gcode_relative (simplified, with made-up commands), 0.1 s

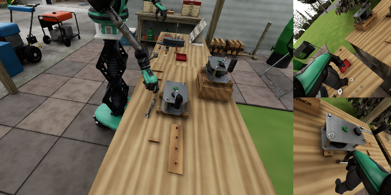R 274 -485 917, -10 11 -99, 64 -76 -15, 39, tips 15 10 115, 15 84 116, 6 43 74, -10 40 66, -21 39 59. L 380 252 1173, 0 0 -100, -91 42 0, 36, tips 15 -22 124, 24 -72 125, 7 -73 125, -10 -40 66, -21 -39 60. Base. Camera 206 -1237 1447, 5 78 -62, 100 -2 5

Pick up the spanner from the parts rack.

T1 G91 G1 X-0.2 Y-0.6 Z-7.3 A0.1 B0.0 C1.1 S39.1
T2 G91 G1 X0.0 Y0.0 Z0.0 A0.0 B0.0 C0.0 S35.4
